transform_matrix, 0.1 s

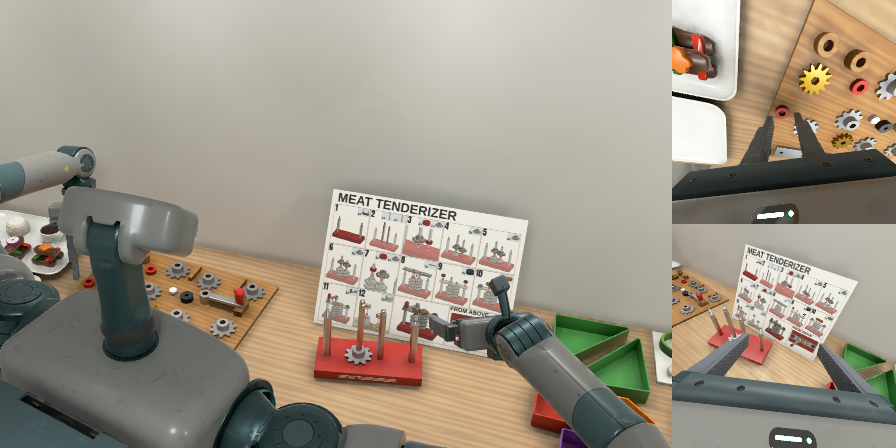R 608 -272 228, 65 53 -55, 63 -78 0, 128. L 509 604 46, -27 -21 -94, 62 -79 0, 38. Base. Camera -460 -565 1169, 73 39 -57, 49 -87 2
right matrix: 0.422 0.629 0.652 0.608 0.345 -0.777 0.526 -0.272 0.838 0.003 -0.545 0.228; gripper: 0.128
left matrix: 0.740 0.618 -0.266 0.509 0.580 -0.787 -0.211 0.604 -0.340 0.002 -0.941 0.046; gripper: 0.038
base: 0.000 0.000 0.000

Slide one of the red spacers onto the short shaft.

right matrix: 0.422 0.629 0.652 0.608 0.344 -0.777 0.527 -0.272 0.839 0.002 -0.545 0.228
left matrix: 0.741 0.618 -0.265 0.508 0.581 -0.787 -0.211 0.604 -0.338 0.002 -0.941 0.037
